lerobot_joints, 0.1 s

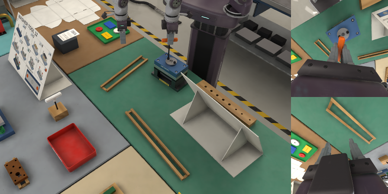R joints 16 16 50 90 1 24 -147, 393 -283 1030, 0 1 -100, 76 65 1, 60. L joints -35 16 32 101 0 31 -15, 351 -14 1099, 0 0 -100, 76 65 0, 15. Torso joints 881. Base. Camera 1385 559 1974, -55 -39 -74, -57 82 0
{"right_j1.pos": 15.9, "right_j2.pos": 16.5, "right_j3.pos": 49.8, "right_j4.pos": 90.0, "right_j5.pos": 0.8, "right_j6.pos": 23.6, "right_j7.pos": -147.5, "right_grip.pos": 64, "left_j1.pos": -34.9, "left_j2.pos": 15.8, "left_j3.pos": 32.0, "left_j4.pos": 101.2, "left_j5.pos": 0.3, "left_j6.pos": 30.9, "left_j7.pos": -14.9, "left_grip.pos": 16, "t1.pos": 880.6, "forward.pos": 0.0, "left.pos": 0.0, "turn_left.pos": 0.0}

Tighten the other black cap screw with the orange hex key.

{"right_j1.pos": 15.9, "right_j2.pos": 16.5, "right_j3.pos": 49.8, "right_j4.pos": 90.0, "right_j5.pos": 0.8, "right_j6.pos": 23.6, "right_j7.pos": -147.5, "right_grip.pos": 64, "left_j1.pos": -35.1, "left_j2.pos": 15.9, "left_j3.pos": 32.0, "left_j4.pos": 101.1, "left_j5.pos": -0.3, "left_j6.pos": 30.9, "left_j7.pos": -41.1, "left_grip.pos": 0, "t1.pos": 880.5, "forward.pos": 0.0, "left.pos": 0.1, "turn_left.pos": 0.0}
